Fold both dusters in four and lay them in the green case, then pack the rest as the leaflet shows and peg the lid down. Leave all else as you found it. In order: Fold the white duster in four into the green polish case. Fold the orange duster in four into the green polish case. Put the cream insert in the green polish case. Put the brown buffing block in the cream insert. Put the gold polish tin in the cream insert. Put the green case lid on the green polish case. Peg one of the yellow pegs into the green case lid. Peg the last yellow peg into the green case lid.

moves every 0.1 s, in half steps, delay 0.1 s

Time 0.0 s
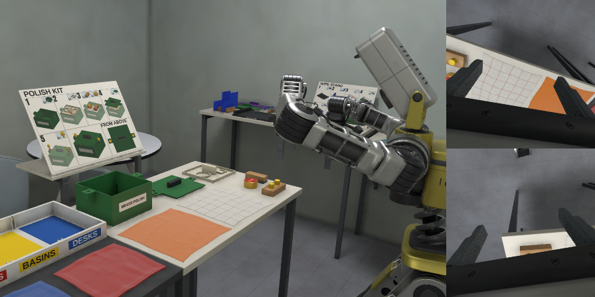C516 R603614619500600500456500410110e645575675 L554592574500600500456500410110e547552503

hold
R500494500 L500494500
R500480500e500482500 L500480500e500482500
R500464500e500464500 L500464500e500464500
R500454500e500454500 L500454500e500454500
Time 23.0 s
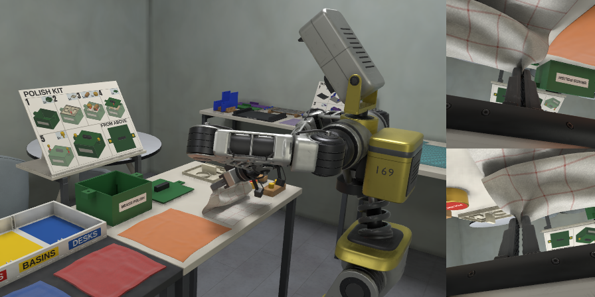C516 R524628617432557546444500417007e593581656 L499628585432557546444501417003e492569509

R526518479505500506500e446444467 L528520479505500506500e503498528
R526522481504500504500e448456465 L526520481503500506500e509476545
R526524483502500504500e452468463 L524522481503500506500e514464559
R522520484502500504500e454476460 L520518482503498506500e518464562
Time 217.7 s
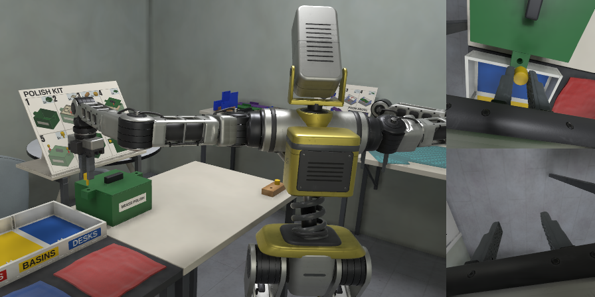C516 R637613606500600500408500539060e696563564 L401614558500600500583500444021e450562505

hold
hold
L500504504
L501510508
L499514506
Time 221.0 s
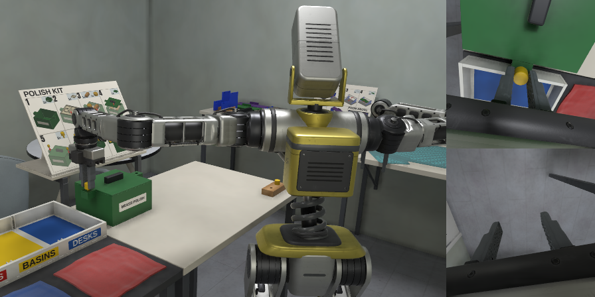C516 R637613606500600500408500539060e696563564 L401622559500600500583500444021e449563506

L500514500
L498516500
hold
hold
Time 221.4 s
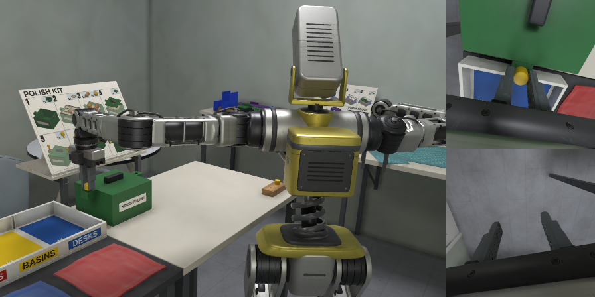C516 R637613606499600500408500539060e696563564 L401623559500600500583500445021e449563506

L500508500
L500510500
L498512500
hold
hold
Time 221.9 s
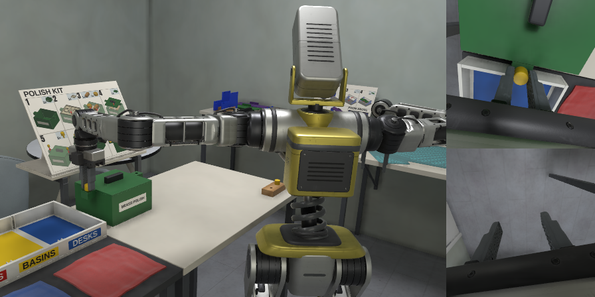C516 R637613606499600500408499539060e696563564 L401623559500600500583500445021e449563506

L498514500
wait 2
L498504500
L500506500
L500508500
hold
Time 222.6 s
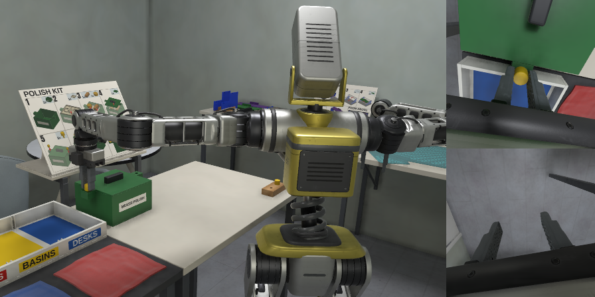C516 R637613606500600500408500539060e696563564 L401623559500600500583500444021e449563506

hold
hold
hold
L500504500
L500500500
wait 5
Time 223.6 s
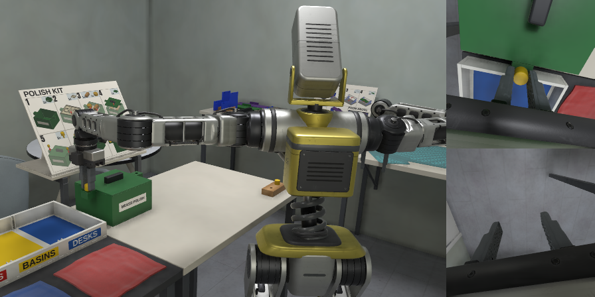C516 R637613606500600500408500539060e696563564 L401623559500600500583500444021e449563506

hold
L498498498
hold
hold
L500498500
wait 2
L500498500500500500515
hold
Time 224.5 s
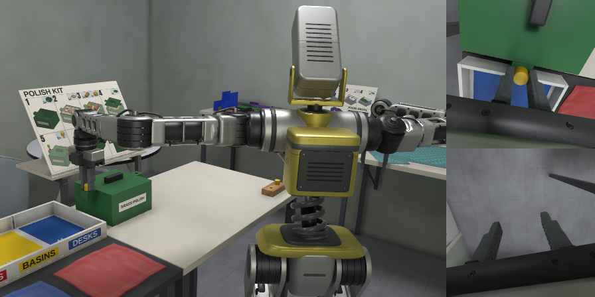C516 R637613606500600500408500539060e696563564 L401623559500600500583500444021e449563506

hold
hold
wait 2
L500484500500500500504
L500468502
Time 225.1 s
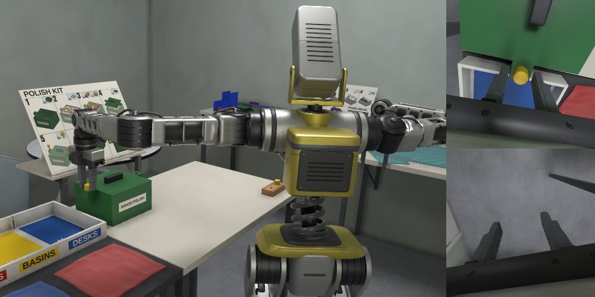C516 R637613606500600500408500539060e696563564 L401623559500600500583500444036e449563506

L502464502
L505468506
L516474515500502500500
L527478525
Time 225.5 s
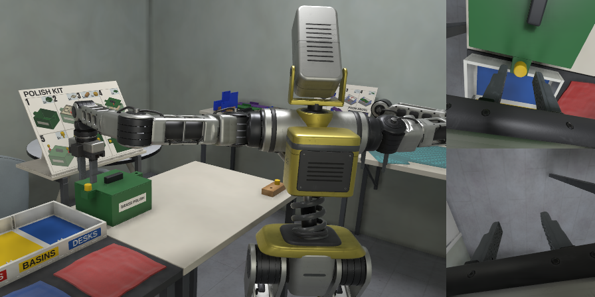C516 R637613606500600500408500539060e696563564 L401616560500600500583500445040e449561506

L540482536e498504502
L549486545500500500503
L553492549
L555496547500500500495
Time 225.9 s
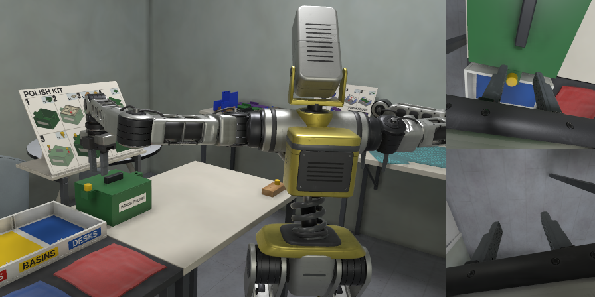C516 R637613606500600500408500539060e696563564 L409612567500600500583500444043e448561507

L557500546
L555502547
L557502548
L561500550e485508526
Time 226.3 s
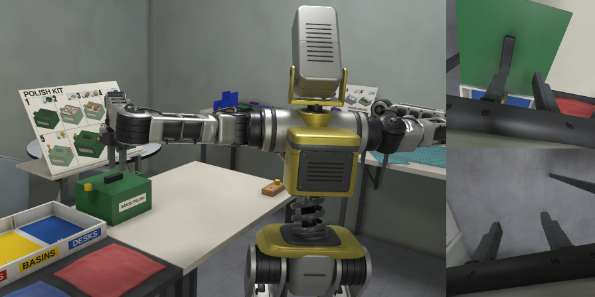C516 R637613606500600500408500539060e696563564 L421612577499600500583500444038e447560510

L566500554
L566500554
L568502553
L570502555
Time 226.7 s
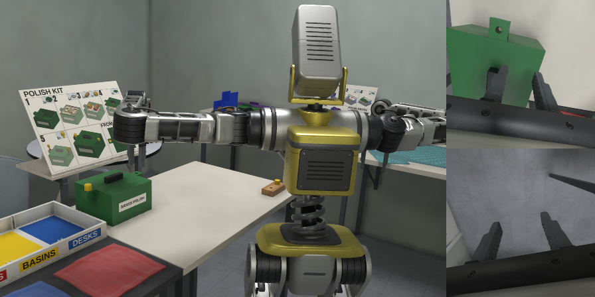C516 R637613606500600500408500539060e696562564 L435612588499600500583500444038e443561516

L570502557
L570502557
L572502559
L574502559
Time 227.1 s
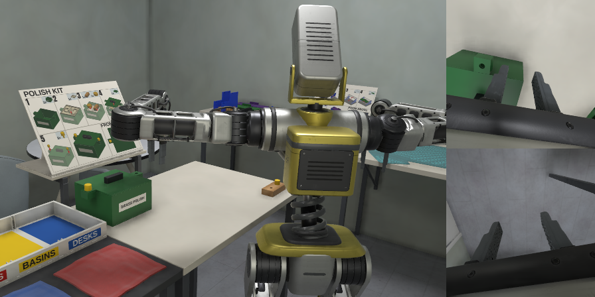C516 R637613606500600500408500539060e696562564 L450612599499600500583500444038e439562528

L576502559
L578504558
L580504556
L580506554
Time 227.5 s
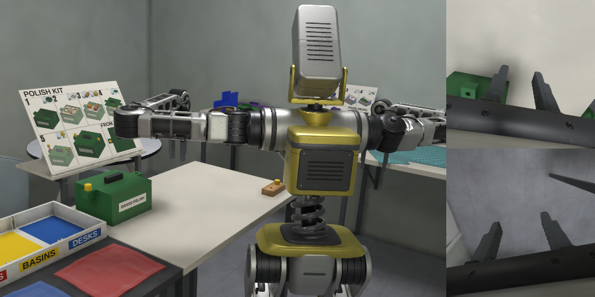C516 R637613606500600500408500539060e696562564 L467613612499600500583500444038e437566547

L579508550
L579508548
L579508546
L579508542e529510584
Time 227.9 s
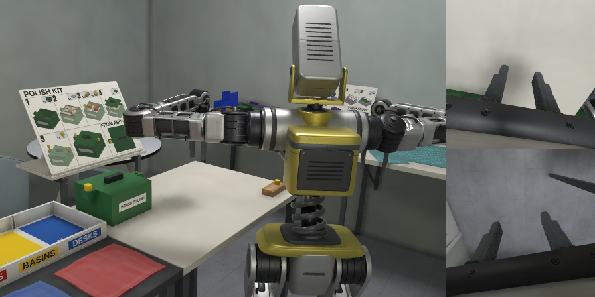C516 R637613606500600500408500539060e696562564 L484614622500600500583500444038e440570566

L581508542
L583508542
L587510541
L586512539
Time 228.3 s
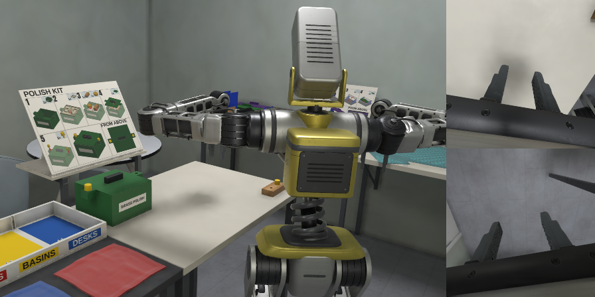C516 R637613606500600500408500539060e696563564 L501616631499600500583500444038e448572584

L584514538
L582514532
L579516530
L577516528
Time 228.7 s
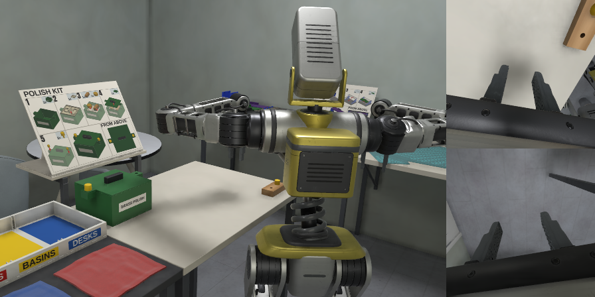C516 R637613606500600500408500539060e696563564 L520619639499600500583500444038e460575600

L573516525
L569516523
L566514517
L562514514
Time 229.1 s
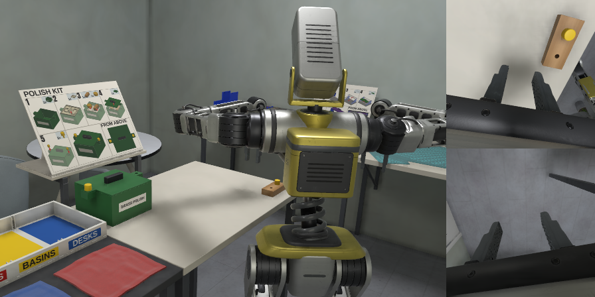C516 R637613606500600500408500539060e696563564 L536622644499600500583500444038e473577609

L555516508
L551518505
L547522503
L543526504
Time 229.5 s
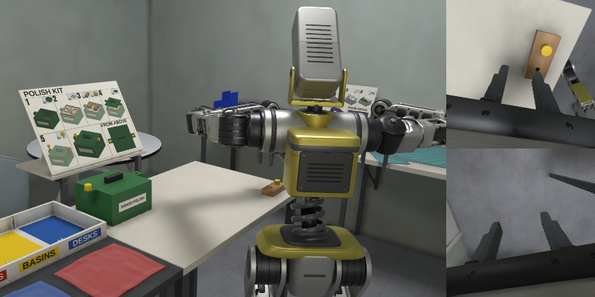C516 R637613606500600500408500539060e696563564 L548626646500600500583500444038e484578614

L538528500
L534530499
L530530497
L526528497
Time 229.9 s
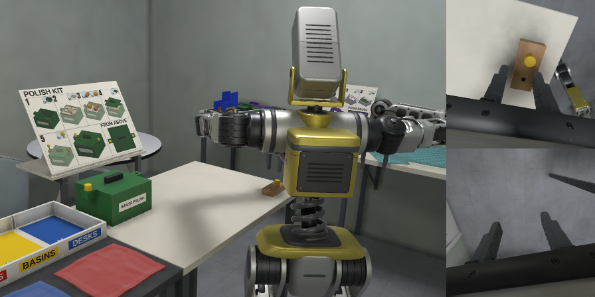C516 R637613606500600500408500539060e696563564 L557632646499600500583500444038e492582616

L516518498
hold
hold
hold
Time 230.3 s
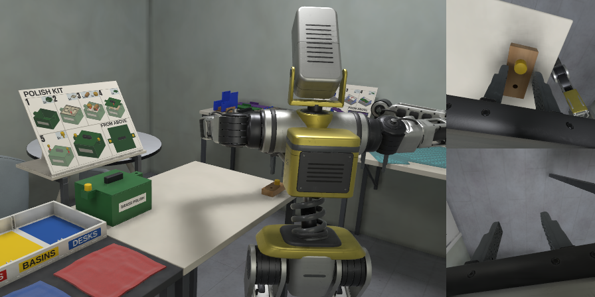C516 R637613606500600500408500539060e696563564 L560635645500600500583500444038e494583617

hold
L500506500500500500503
L502514500
L502522500500500500497
L500526498
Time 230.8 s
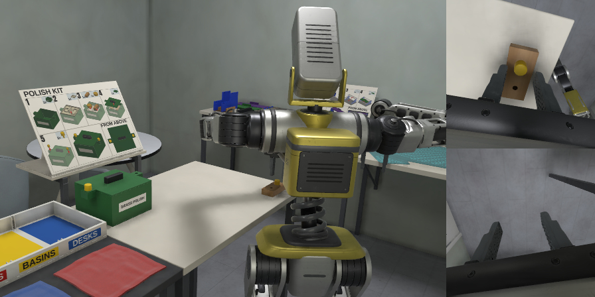C516 R637613606500600500408500539060e696563564 L560637645500600500583500444039e494584616

L498526498
L498524500
L498518502
L500512500
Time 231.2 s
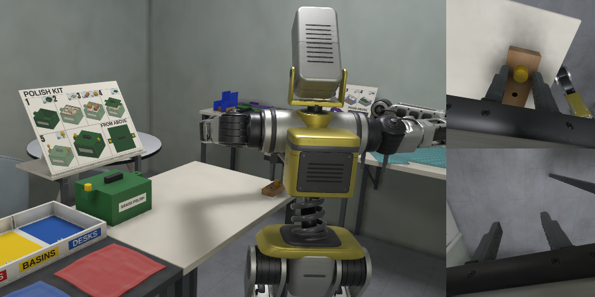C516 R637613606500600500408500539060e696563564 L560643645500600500583500444036e494586616

hold
hold
L500500500500500500488
hold
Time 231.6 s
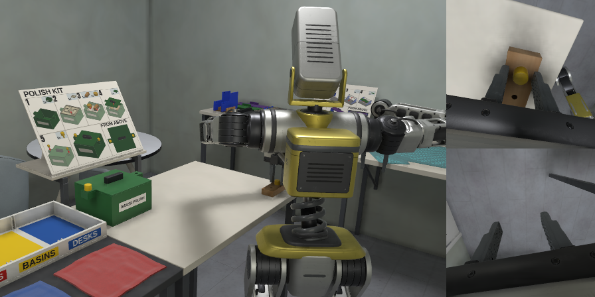C516 R637613606500600500408500539060e696563564 L560644645500600500583500444033e494587616

hold
hold
L500500500500500500486
hold
hold
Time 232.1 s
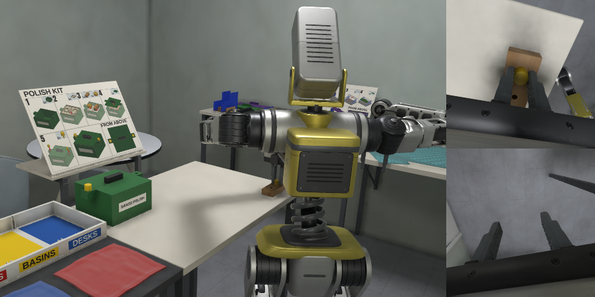C516 R637613606500600500408500539060e696563564 L560644645500600500583500444021e494587616

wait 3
L500496502
L500492502
L500490502
L500490500
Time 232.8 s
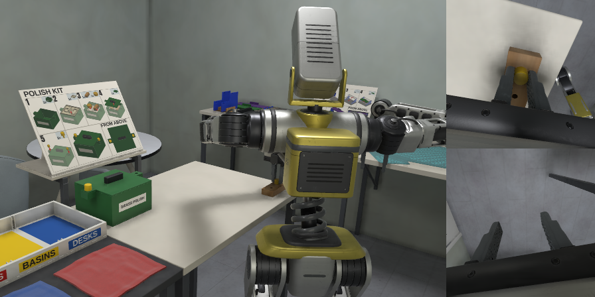C516 R637613606500600500408500539060e696563564 L560642645500600500583500444021e494586616

L500484500
L500478500
L500476500
L500476500
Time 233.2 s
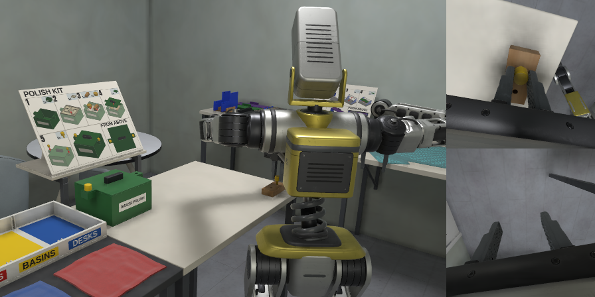C516 R637613606500600500408500539060e696563564 L560639645500600500583500444021e494585616

L500476500
L502478500
hold
hold
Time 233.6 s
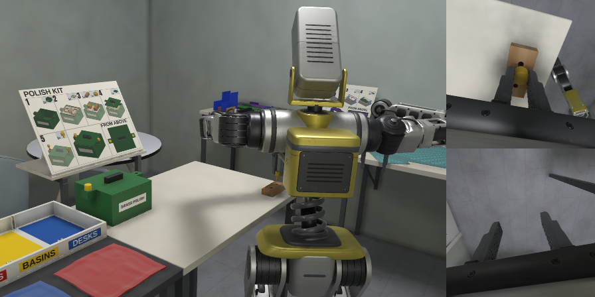C516 R637613606500600500408500539060e696563564 L560634645500600500583500444021e494583617

L500500500
hold
L498498498
L490490497
L480478498
L472470497
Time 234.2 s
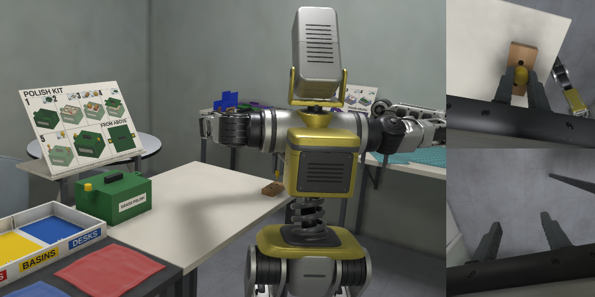C516 R637613606500600500408500539060e696563564 L559633645500600500583500444021e493582617

L467468495
L461468494
L455472491
L448476487
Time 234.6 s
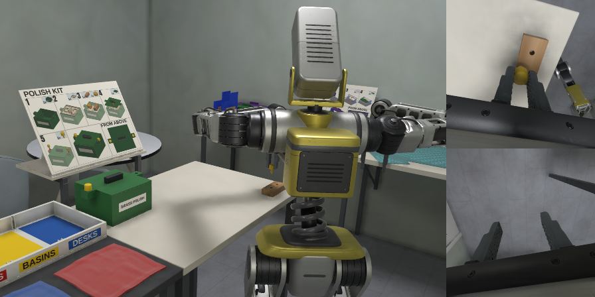C516 R637613606500600500408500539060e696563564 L552627644500600500583500444021e487579615

L442478488
L438478486
L434478485
L428478485
